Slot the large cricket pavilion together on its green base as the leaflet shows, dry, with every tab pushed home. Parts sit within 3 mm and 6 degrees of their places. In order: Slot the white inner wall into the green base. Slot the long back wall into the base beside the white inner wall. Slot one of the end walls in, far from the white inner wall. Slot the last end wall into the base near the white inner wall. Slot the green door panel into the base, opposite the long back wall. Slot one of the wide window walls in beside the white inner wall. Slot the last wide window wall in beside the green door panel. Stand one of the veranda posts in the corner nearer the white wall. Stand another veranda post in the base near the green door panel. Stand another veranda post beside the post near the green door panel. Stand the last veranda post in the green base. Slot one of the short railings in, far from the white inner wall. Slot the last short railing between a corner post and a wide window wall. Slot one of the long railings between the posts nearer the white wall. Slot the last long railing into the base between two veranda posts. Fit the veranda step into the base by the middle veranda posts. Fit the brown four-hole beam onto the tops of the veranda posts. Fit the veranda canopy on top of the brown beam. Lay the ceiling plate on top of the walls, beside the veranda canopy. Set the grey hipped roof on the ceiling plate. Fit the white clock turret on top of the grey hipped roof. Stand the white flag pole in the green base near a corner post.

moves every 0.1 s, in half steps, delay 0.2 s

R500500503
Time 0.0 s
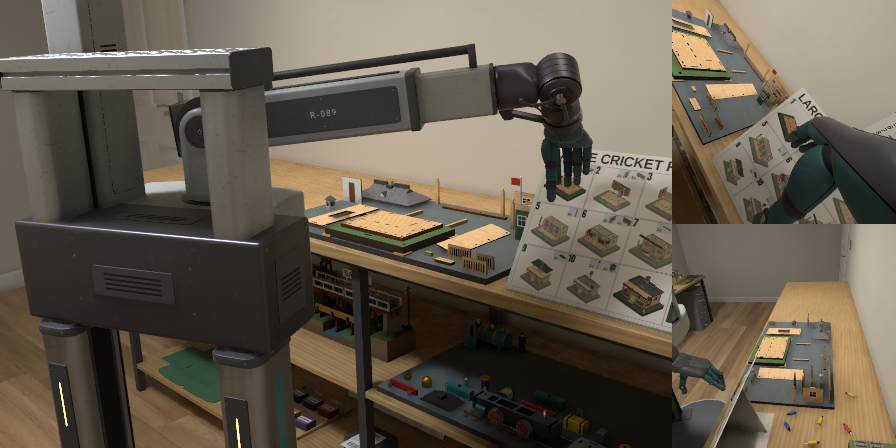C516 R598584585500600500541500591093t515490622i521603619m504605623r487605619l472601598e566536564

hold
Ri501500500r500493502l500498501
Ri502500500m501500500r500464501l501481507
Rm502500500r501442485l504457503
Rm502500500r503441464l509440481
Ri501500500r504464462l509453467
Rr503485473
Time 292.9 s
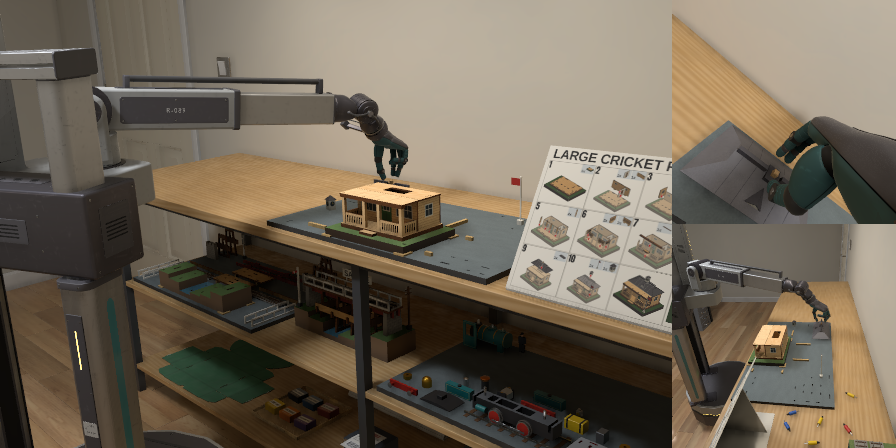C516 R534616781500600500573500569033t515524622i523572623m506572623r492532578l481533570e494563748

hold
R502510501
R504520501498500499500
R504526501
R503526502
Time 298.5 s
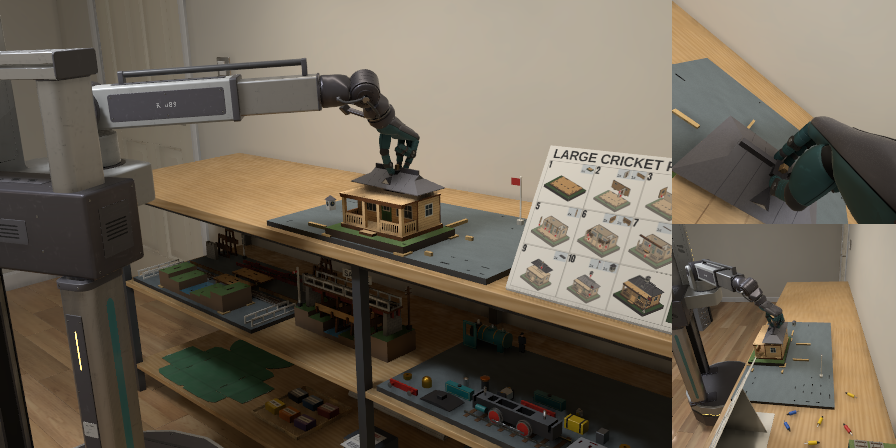C516 R534596699499600499576502565018t515530622i524562623m506564622r492529564l483531556e491545679

R502502504
R500504503500502497500
R500502503500502497500
R500502503
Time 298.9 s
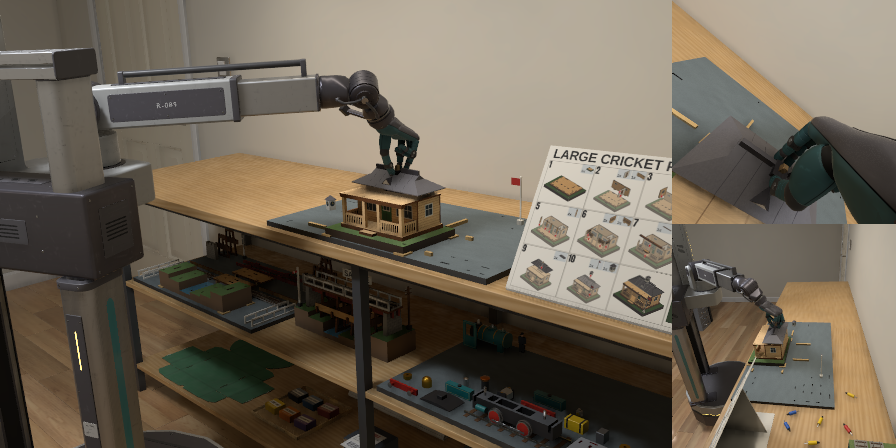C516 R534596699500600499577501564018t515530622i524562623m506564622r492529564l483531556e490546679

hold
R500504503
R499506502
R499506502
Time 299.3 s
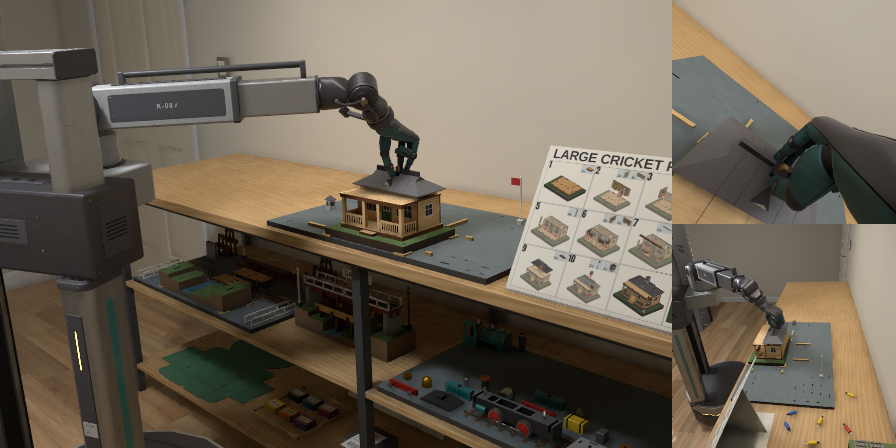C516 R535597699501600499577500564018t515530622i524562623m506564622r492529564l483531556e490546679

R499506502
R500508503
R500508503
R499506504
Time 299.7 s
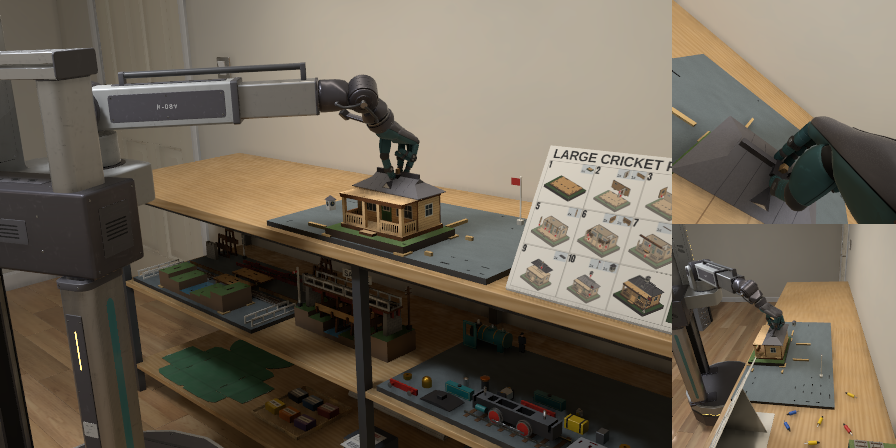C516 R534599698501600499577500564018t515530622i524562623m506564622r492529564l483531556e490548679

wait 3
R500502503t501504499i499498500m500499500r500500499
Rt501500500i500501500m500501500r500500499l500500499
Rt500499500r499500500l500500499
Rm500501500r499500500l500500501
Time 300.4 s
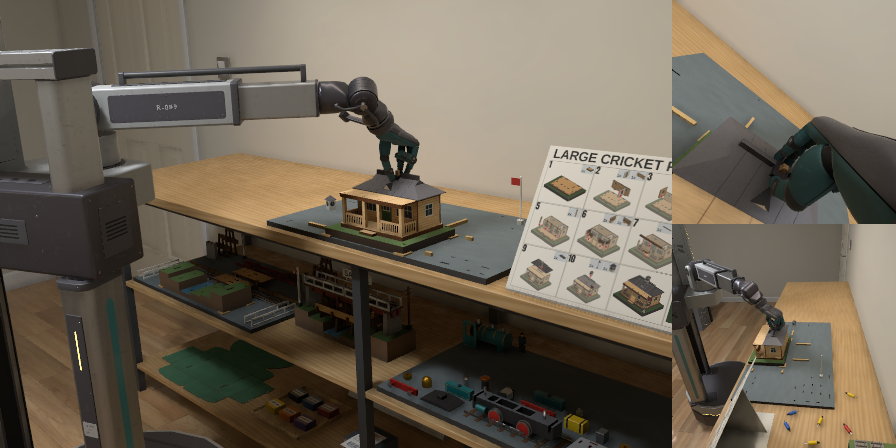C516 R534599699501600499577500564019t515529622i524562623m506564622r492529564l483531556e490549679

Rt500499500i500501500m500501500r500500501l500500501
Ri500502500m500502500r501500500
Rt500495500i500505500m500505500r501500500
Rt500494500i500510500m500506500r500500504l500500506
Rt500494500i500506500m500504501r499502510l500500509
Rt500495500l500501510
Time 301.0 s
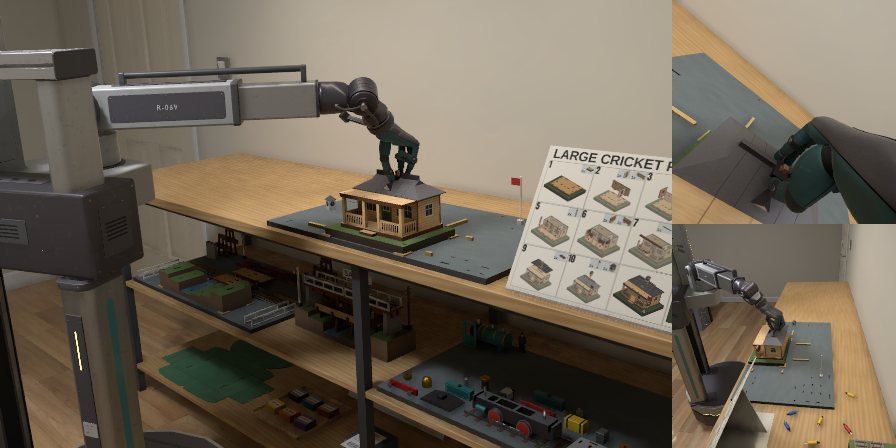C516 R534600699501600499577500564025t515527622i524565623m506567622r493529565l483531556e490549679

R499492502r499501505l500501505
R499480502r499501503l500501504
R496462509t500502500r500501503
R487444522500502500500t500503500
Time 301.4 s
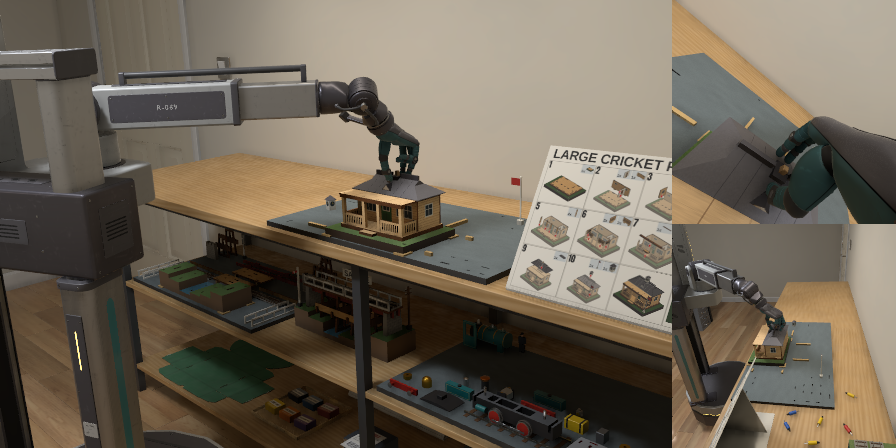C516 R534599699501600499577500564036t515520622i524572623m506572623r492530575l482532566e490548679

R471450544500504500500l500501502
R454482568500506500500l500500502
R444506583500506500500l500500502
R441520586500506500500
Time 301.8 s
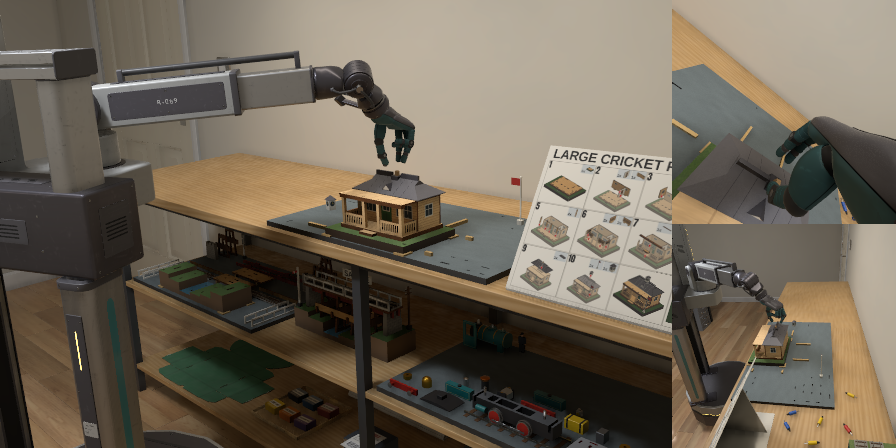C516 R531589703501600499578500562034t515522622i524572623m506572623r492531578l482532569e486540683

R443524587500506500500i500501500m500501500
R442524589502508501500
R441522586502508501500
R441524586500506500500
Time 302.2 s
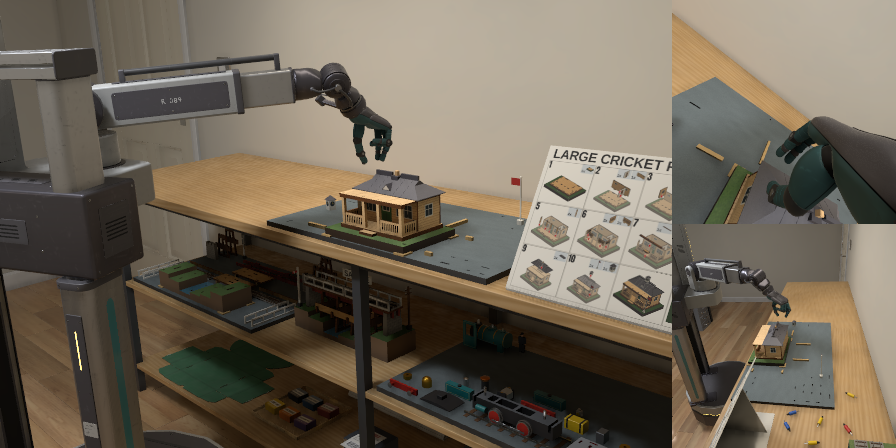C516 R519593722501600499581500558034t515523622i524572623m506572623r492531578l482532570e473543699

R443524587500506500500
R443522587502506501500
R443526587502506501500
R443530584502508501500
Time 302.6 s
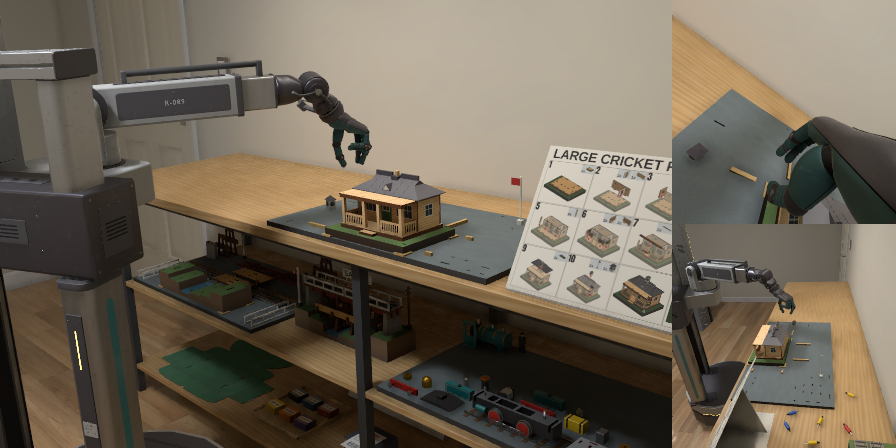C516 R506598741501600499584500554035t515523622i524572623m506572623r492531578l482532570e460547715

R451542573502506501500t500499500m500501500
R463562555499504502500
R478572534
R491566516
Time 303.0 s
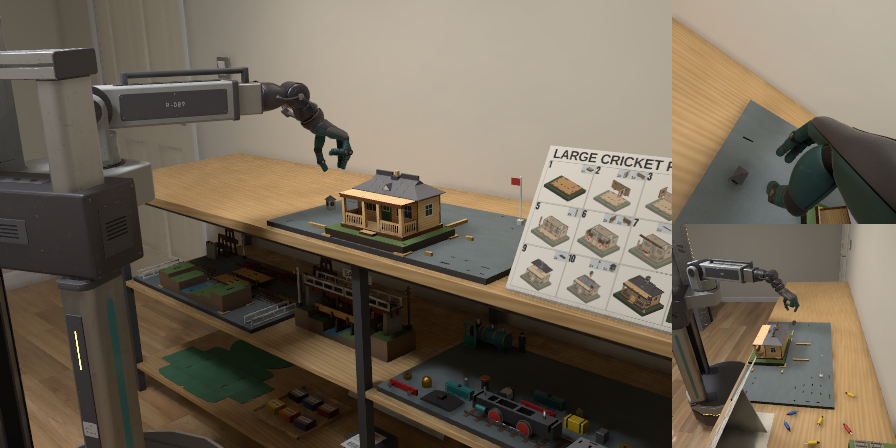C516 R494605758501600500587500549035t515523622i524572623m506573623r492531578l482532570e449553730

R498552506
R502532501
R500518500
hold
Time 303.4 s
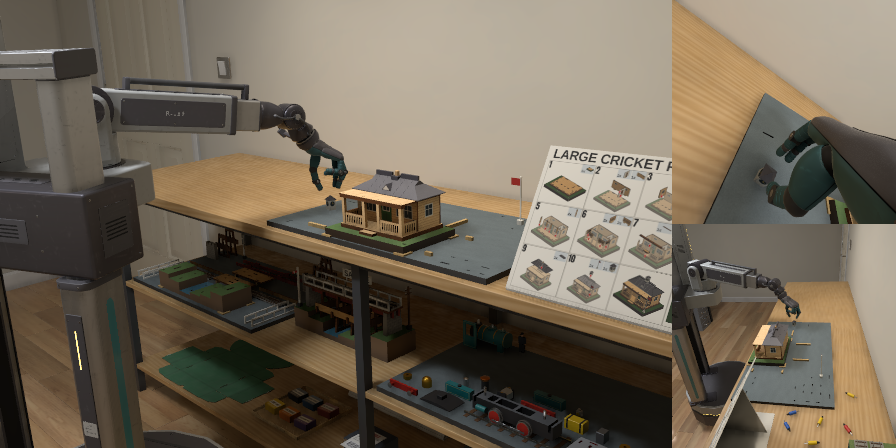C516 R491619763500600499588500548036t515522622i524572623m506573623r492531578l482532570e447564734

hold
hold
R503512502
R505526503501500498500
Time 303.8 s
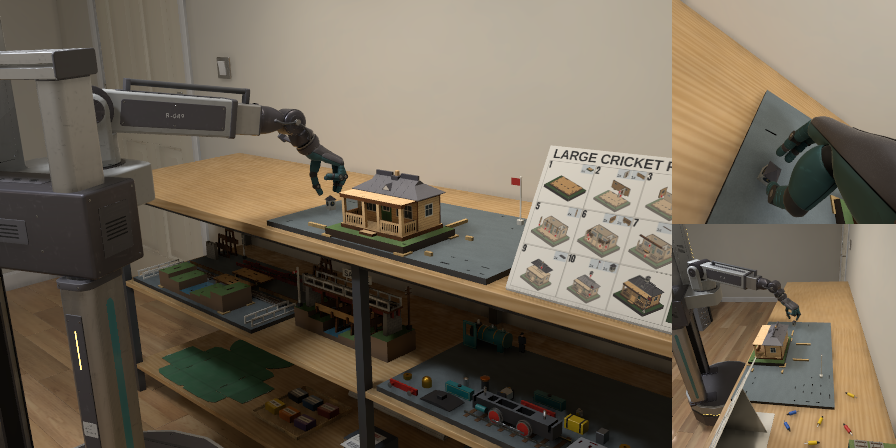C516 R491621763500600499588500548036t515522622i524572623m506573623r492531578l482532570e447566734

R504532505
R502532504
R503528502
R502522501
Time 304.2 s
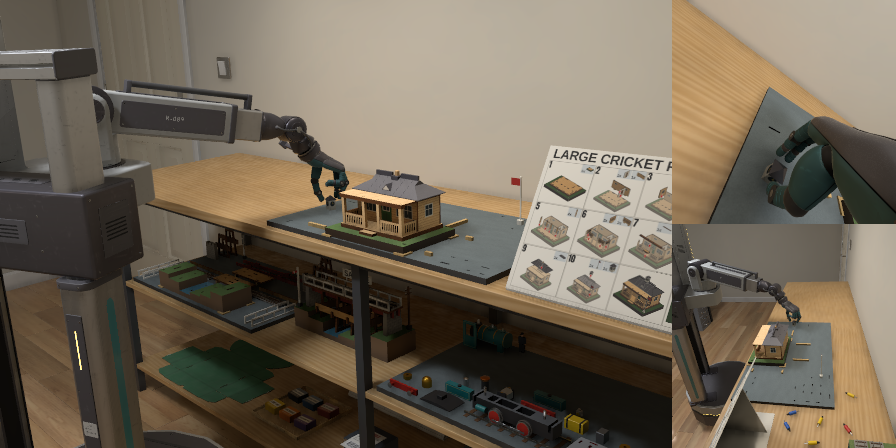C516 R491626763501600500587500548036t515522622i524572623m506573623r492531578l482532570e447570734

hold
R499504502
Rt500502500i500496500m500497500
R502500501t500505500i500493500m500494500
